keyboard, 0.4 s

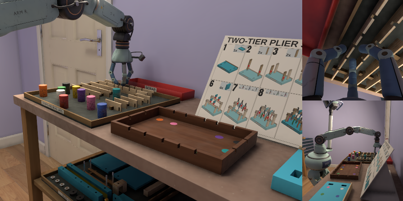R -122 239 1188, 0 100 0, -68 0 -73, 31, tips 0 -24 147, 20 12 147, -20 12 147. Base. Camera 280, 1 26 97, 100 -4 0

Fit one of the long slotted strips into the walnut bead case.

> f6
